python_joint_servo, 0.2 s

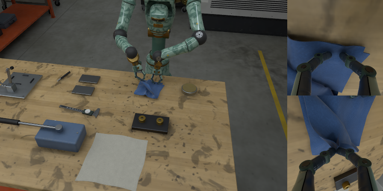R joints 26 16 -32 89 39 -81 -56, 409 -45 951, 18 37 -91, 0 93 37, 0, tips 0 -4 95, 0 6 95. L joints 54 23 -95 89 44 -69 -13, 350 33 891, 17 0 -98, 0 100 0, 9, tips 0 11 96, 0 -9 96. Torso joints 549. Camera 1512 157 1829, -73 -13 -67, -17 99 0
right.servo_j([0.446, 0.278, -0.565, 1.551, 0.681, -1.410, -0.981])
right.gripper.move(0.000)
right.move_thumb(0.000, -0.004, 0.095)
right.move_index(0.000, 0.006, 0.095)
left.servo_j([0.940, 0.407, -1.657, 1.557, 0.768, -1.202, -0.230])
left.gripper.move(0.009)
left.move_thumb(0.000, 0.011, 0.096)
left.move_index(0.000, -0.009, 0.096)
torso.move(0.549)

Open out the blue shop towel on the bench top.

right.servo_j([0.448, 0.277, -0.565, 1.547, 0.681, -1.409, -0.982])
right.move_thumb(0.000, 0.007, 0.089)
right.move_index(0.000, -0.010, 0.086)
left.servo_j([0.936, 0.396, -1.660, 1.538, 0.767, -1.201, -0.234])
left.gripper.move(0.014)
left.move_thumb(0.000, 0.013, 0.096)
left.move_index(0.000, -0.013, 0.097)
